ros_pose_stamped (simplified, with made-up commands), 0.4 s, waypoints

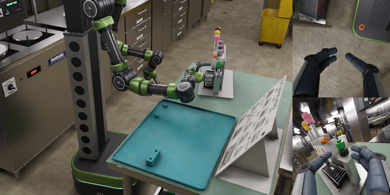R 642 -172 1065, 68 73 6, 71 -64 -29, 48, tips 0 -33 145, 12 32 146, -12 32 147. L 249 227 677, 19 1 -98, -98 -4 -19, 20, tips 0 19 145, 12 -18 147, -12 -18 147. Base. Camera 680 -1668 1772, -21 83 -51, 97 24 0
right_pose: {position: {x: 0.6417, y: -0.1722, z: 1.0652}, orientation: {x: -0.663, y: -0.176, z: -0.618, w: 0.384}}
right_gripper: {position: 0.0475}
right_thumb: {thumb_x: 0.0000, thumb_y: -0.0329, thumb_z: 0.1453}
right_index: {index_x: 0.0115, index_y: 0.0317, index_z: 0.1463}
right_middle: {middle_x: -0.0115, middle_y: 0.0317, middle_z: 0.1466}
left_pose: {position: {x: 0.2491, y: 0.2269, z: 0.6770}, orientation: {x: -0.718, y: 0.689, z: -0.067, w: 0.071}}
left_gripper: {position: 0.0203}
left_thumb: {thumb_x: 0.0000, thumb_y: 0.0190, thumb_z: 0.1453}
left_index: {index_x: 0.0115, index_y: -0.0184, index_z: 0.1470}
left_middle: {middle_x: -0.0115, middle_y: -0.0184, middle_z: 0.1470}
base: {forward: 0.0000, left: 0.0000, turn_left: 0.000}

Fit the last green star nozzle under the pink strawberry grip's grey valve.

right_pose: {position: {x: 0.6639, y: -0.1471, z: 1.0675}, orientation: {x: -0.664, y: -0.176, z: -0.617, w: 0.383}}
right_thumb: {thumb_x: 0.0000, thumb_y: -0.0330, thumb_z: 0.1453}
right_index: {index_x: 0.0115, index_y: 0.0318, index_z: 0.1462}
right_middle: {middle_x: -0.0115, middle_y: 0.0316, middle_z: 0.1465}
left_pose: {position: {x: 0.2490, y: 0.2269, z: 0.6771}, orientation: {x: -0.718, y: 0.689, z: -0.066, w: 0.071}}
left_gripper: {position: 0.0208}
left_thumb: {thumb_x: 0.0000, thumb_y: 0.0192, thumb_z: 0.1453}
left_index: {index_x: 0.0115, index_y: -0.0183, index_z: 0.1470}
left_middle: {middle_x: -0.0115, middle_y: -0.0183, middle_z: 0.1470}
base: {forward: 0.0001, left: 0.0002, turn_left: 0.000}
